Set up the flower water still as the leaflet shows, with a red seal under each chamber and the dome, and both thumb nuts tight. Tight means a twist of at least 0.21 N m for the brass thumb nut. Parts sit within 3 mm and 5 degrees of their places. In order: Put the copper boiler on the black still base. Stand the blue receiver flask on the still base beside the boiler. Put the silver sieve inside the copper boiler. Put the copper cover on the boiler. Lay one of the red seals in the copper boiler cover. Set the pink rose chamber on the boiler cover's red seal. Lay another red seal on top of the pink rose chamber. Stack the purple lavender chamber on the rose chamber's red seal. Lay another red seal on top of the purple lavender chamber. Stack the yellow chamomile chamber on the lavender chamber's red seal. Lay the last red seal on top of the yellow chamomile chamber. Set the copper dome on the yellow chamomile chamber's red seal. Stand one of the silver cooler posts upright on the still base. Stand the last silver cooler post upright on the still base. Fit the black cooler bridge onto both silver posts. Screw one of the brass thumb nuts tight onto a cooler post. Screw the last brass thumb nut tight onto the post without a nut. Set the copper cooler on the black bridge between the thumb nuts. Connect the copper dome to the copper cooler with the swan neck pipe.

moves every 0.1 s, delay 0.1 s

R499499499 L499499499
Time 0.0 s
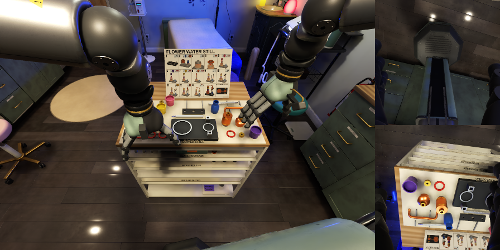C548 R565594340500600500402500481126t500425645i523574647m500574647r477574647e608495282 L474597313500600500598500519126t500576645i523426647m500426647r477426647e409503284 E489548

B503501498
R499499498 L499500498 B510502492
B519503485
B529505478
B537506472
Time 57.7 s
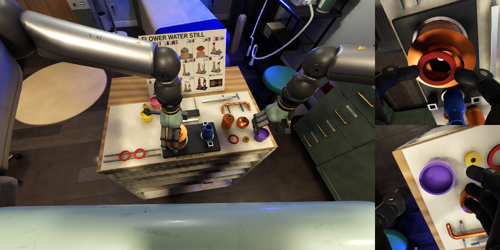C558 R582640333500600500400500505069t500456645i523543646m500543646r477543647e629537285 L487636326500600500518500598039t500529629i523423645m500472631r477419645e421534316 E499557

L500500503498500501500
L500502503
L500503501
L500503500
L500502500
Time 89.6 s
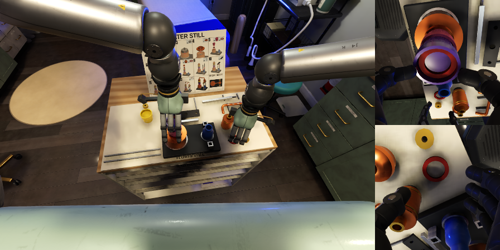C558 R552643330500600500469500405069t500456645i523542646m500543646r477542646e610534303 L488618327503600499505501600048t500533629i523421645m500467631r477422645e420517311 E499557

L500499499
Li500497499r500497499
L499494499i500487493m500502499r500487493
L498486499i500482489r500486492
L492485498500498500500i500483489r500486492
L484491497500495500500t500500501i500489492m500500501r500487491
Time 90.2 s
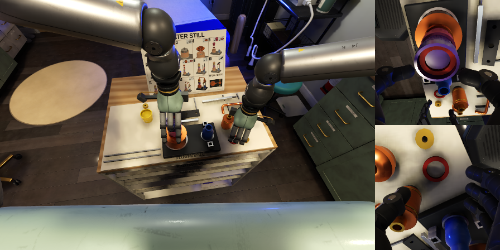C558 R552643330500600500469500405069t500456645i523542646m500543646r477542646e610534303 L488615327503600499505501600049t500534629i523411640m500467631r477413641e419515310 E499557

L471502498500492500500t500504506i500493494m500496506r500489492
L457515500500489501500t500508510i500496496m500493510r500494495
L451525504500486501500t500510513i500497497m500492512r500496496e466516492
L452529510500484501500m500494509e469518492
L458530520500482501500r500498498e477521496
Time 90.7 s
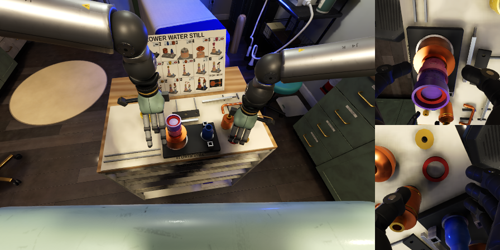C558 R552643330500600500469500405069t500456645i523542646m500543646r477542646e610534303 L469621329502600499485501599066t500542640i523399630m500459642r477399631e402520305 E499557

L465531532500481501500t500502502r500498498e488522502
L475527541500482501500m500500501
L482524546501483501500t500499500r500496496
L488520543501485501500r500496496
R500499499 L492518536501488501500t500499500
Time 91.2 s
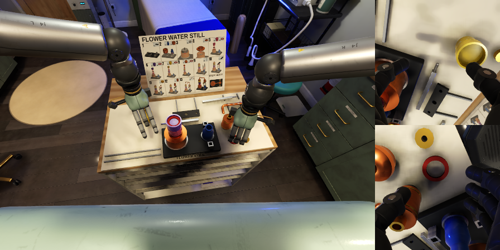C558 R552643330500600500469500405069t500456645i523542646m500543646r477542646e610534303 L454635346501600499456501590071t500546644i523398630m500457645r477401632e400530307 E499557

L495513525501492501500
L497508514501495500500
L499504506
hold
hold
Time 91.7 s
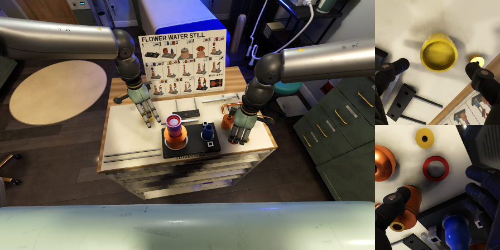C558 R552643330500600500469500405069t500456645i523542646m500543646r477542646e610534303 L451642359500600499443501582071t500545644i523398630m500457645r477401632e405535311 E499557

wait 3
L501498499
hold
L500499499
hold
hold
Rt500499500i500501501r500501501
Rt500494502i500511502m500505501r500508501
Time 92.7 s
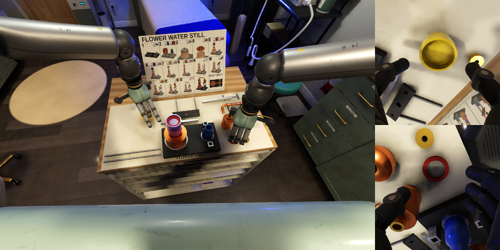C558 R552643330500600500469500405069t500456645i523542646m500543646r477542646e610534303 L451642359500600500444500583071t500545644i523398630m500457645r477401632e405535311 E499557

Rt500484503i500528500m500515502r500531499
Rt500476502i500549489m500525501r500544493
Rt500473499i500544486m500526499r500542488
Rt500482498i500532484r500529486
Rt500490498i500516489r500517489
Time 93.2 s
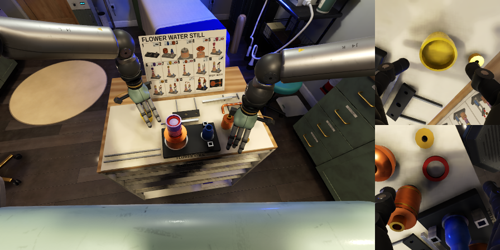C558 R552643330500600500469500405124t500429647i523594636m500571647r477591638e610534303 L451642359500600500444500583071t500545644i523398630m500457645r477401632e405535311 E499557

Rt500495498i500508494r500512491
Rt500497499i500505496
R500500499t500500499m500498500 L500501499
R501505499t500505500m500495500 L500507499
R502510500t500509500m500492500 L499513499t500498497m500502497r500496497
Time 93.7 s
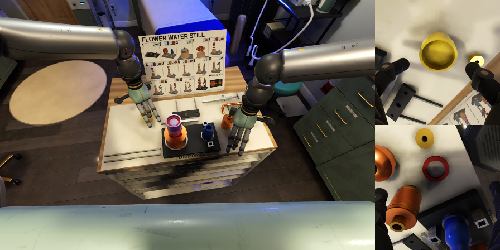C558 R552643330500600500469500405126t500426645i523602629m500572647r477602630e610534303 L451643359500600500444500583071t500545644i523398630m500457645r477401632e406536311 E499557

R501511500t500511500m500490500 L499518499t500495493m500505493
R500508500t500510499m500489499 L500519500m500505493e508511505
R500504499t500508499m500489499 L501516500t500495493m500504493e507508504
Rt500506500m500490500 L500511499t500496495m500504494
Rt500506500m500490500 L499505498t500497496m500505493
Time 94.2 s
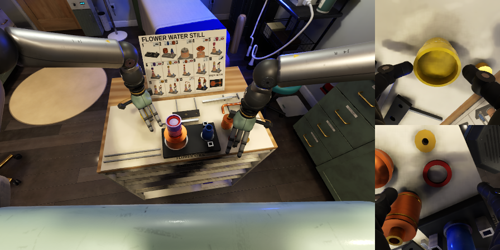C558 R553648331500600500469500405099t500440645i523603629m500556646r477602629e610536304 L451652360500600500444500583058t500539637i523398630m500463637r477398629e408540312 E499557

Rt500506500m500489500 Lm500503497
Rt500507500m500488496 Lt500500501m500501501
Rt500508500m500488491 L500499499t500497504i500502502m500508500r500503502
Rt500509500m500493494 Lt500492503i500505504m500515497r500506505
Rt500509498m500496493 Lt500489501i500506505m500518495r500506505
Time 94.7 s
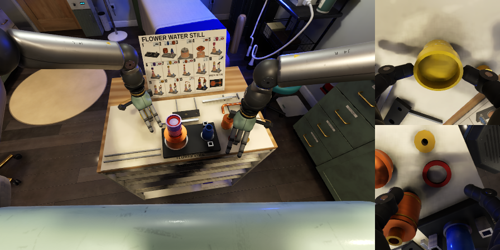C558 R553648331500600500469500405071t500449645i523603629m500538640r477602629e610536304 L451652360500600500444500583051t500537636i523400631m500468634r477400631e408541313 E499557

Rt500509495m500497495 Lt500488499i500506505m500516495r500506505
Rt500509492 Lt500487494i500506505m500516492r500506505
Rt500508491 Li500507505m500515492r500507505
Rt500505493 L500499498t500487494i500507504r500507504
Rt500503494 L500493499i500507504m500515494r500507504
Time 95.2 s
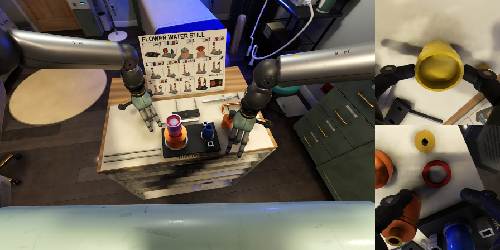C558 R553648331500600500469500405055t500461637i523603629m500535635r477602629e610536304 L451652360500600500444500583050t500536636i523408638m500469632r477408638e408541313 E499557

Rt500501501i500499501m500497499 L500486497i500507504r500507504
Rt500503502i500496504m500491497r500496503 L499480489500503500500t500488496i500507504r500507504
Rt500500499i500500501m500501500r500501500 L497475479500507500500i500507504r500507504
Ri500501499 L498467468500510500500i500507503
L501460460500512500500
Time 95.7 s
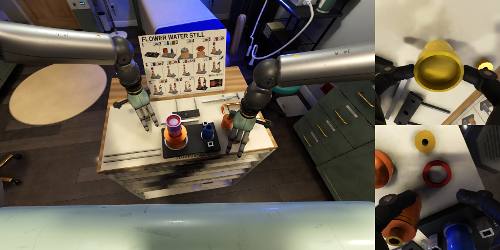C558 R553648331500600500469500405048t500465635i523601630m500531634r477601631e610536304 L450643353500600500450500586050t500536635i523418643m500468632r477418644e403536310 E499557

L508455458500513500500e487470484
Rt500499500i500503497 L514453459500513500500e494469486
Ri500503497 L523453464499514501500e503471491
L531455469499515500500e513473496
L538458475499515500500e522473500
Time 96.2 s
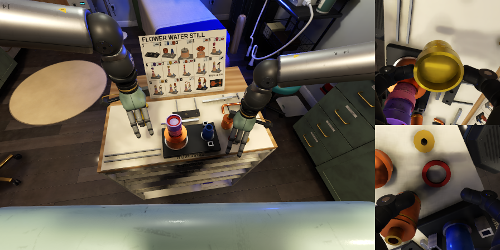C558 R553648331500600500469500405053t500464633i523601631m500535635r477602629e610536304 L458619333500600501473499596050t500536635i523422645m500468632r477420645e397520302 E499557

L543461481499515500500
L548469488499515500500
L549477495499514500500
L540491500500511500500
L529502503500508500500m500515496r500501500
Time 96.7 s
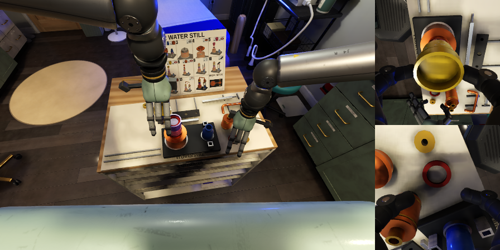C558 R553648331500600500469500405053t500464633i523600631m500535635r477602629e609536304 L484603327500600500501500600050t500536635i523422645m500468632r477420645e416508305 E499557

L514510502500504500500
L504511500500502499500
L499507498r500501500e502502502
Le501499500
L499499498
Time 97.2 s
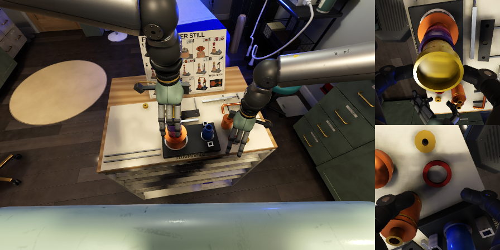C558 R553648331500600500469500405053t500464633i523600631m500535635r477602629e610536304 L488607327500600500506500600050t500536635i523422645m500468632r477422645e421509307 E499557

hold
hold
hold
hold
L498499499
hold
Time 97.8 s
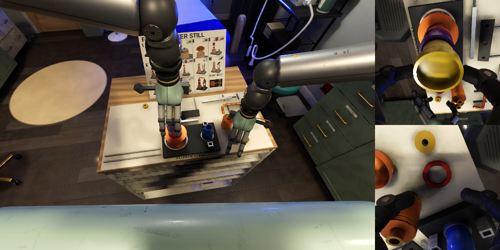C558 R553648331500600500469500405053t500464633i523600631m500535635r477602629e610537304 L488607327500600500506500600050t500536635i523422645m500468632r477422645e420510307 E499557

hold
hold
L500501499
L500503498
L500504498
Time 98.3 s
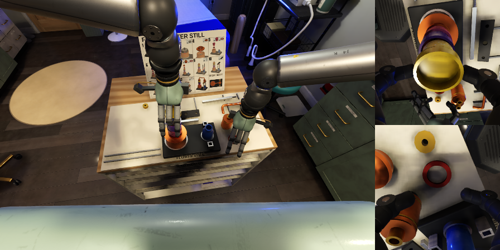C558 R553648331500600500469500405053t500464633i523600631m500535635r477602629e610536304 L488608327500600500506500600050t500536635i523422645m500468632r477422645e420510307 E499557

L499504498
L499504499
L500504499
L500503499
Lt500488496m500515497
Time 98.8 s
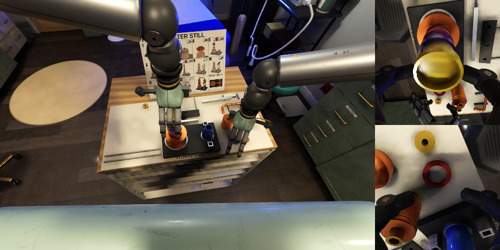C558 R553648331500600500469500405053t500464633i523600631m500535635r477602629e610536304 L488610327500600500506500600050t500535635i523422645m500468632r477422645e421511308 E499557

hold
hold
R500508499e499511502 Lt500491497m500511498
R500516500e502521502 Lt500498499m500504499
R501523499 Lt500501501m500500501
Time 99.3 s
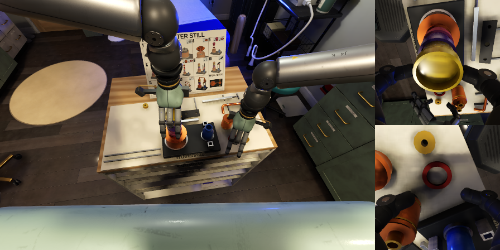C558 R553650331500600500469500405053t500464633i523600631m500535635r477602629e610538305 L488610327500600500506500600050t500535634i523422645m500467633r477422645e421511309 E499557

R501524498 L499498499t500501502
R500521498 L499491498t500501502m500500502
R499516499t500502497i500502498m500498497 L498483498500499500500t500501503m500500503
R499510499t500505496m500495496 L495479498500494500500t500504505i500498499m500497506r500498499
R499504499 L490480498500489500500t500507508i500490495m500493510r500490495
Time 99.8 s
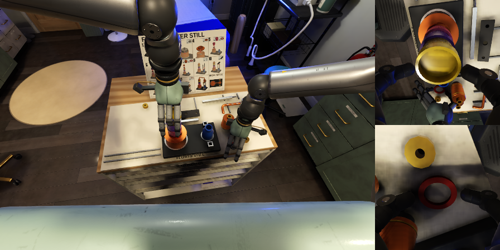C558 R553662331500600500469500405049t500466631i523600632m500533632r477602629e609547306 L487604327500600500502500600056t500538638i523422645m500465637r477422645e419509306 E499557

R499501499m500496498 L482483499500482500500t500506506i500483491m500493508r500486492e486490490
Rm500496499 L475486501500475500500t500503503r500482489e483486485
Rt500501500m500495500 L470491501500473500500i500487492r500485490e479491486
Rt500501500m500495500 L469495501500472500500i500490492r500489492
Rt500505500m500501500 L469499503500472500500r500494495
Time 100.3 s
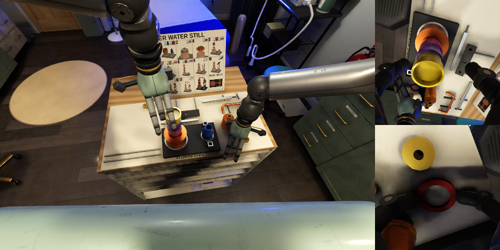C558 R553662331500600500469500405041t500468629i523600632m500528631r477602629e609548306 L476599328500600500464500593069t500545644i523404635m500458645r477402633e411504301 E499557

Rt500504500m500498499r500499501 L469504504500472500500e481503491
Rt500506499i500500499m500495498r500496504 L470506506500472501500r500498498e485498489
Ri500497503m500492497r500494505 L472506507500473501500t500500499i500499499e486502492
Ri500494504r500494505 L474508507500473500500i500499499e485509496
R500499498i500494504r500494505 L476511508500472500500e486512499
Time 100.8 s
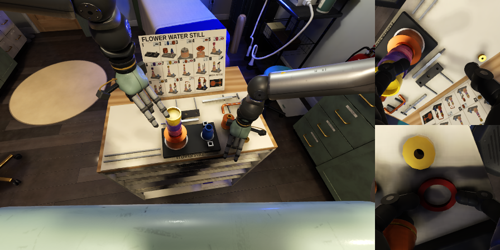C558 R553662331500600500469500405040t500470629i523596635m500528630r477597634e609548306 L459602332500600500419500558068t500544643i523398630m500458645r477398629e398506295 E499557

R500492498t500505498i500494504m500493498r500494505 L477514511500472500500e488515502
R500483499i500493504r500493505 L478517512500473500500e490515503
R499468499i500493504 L480518513500473500500
R498455498i500493504 L483518514501472500500
R494445496500499500500i500493504r500496503 L484520516501472501500
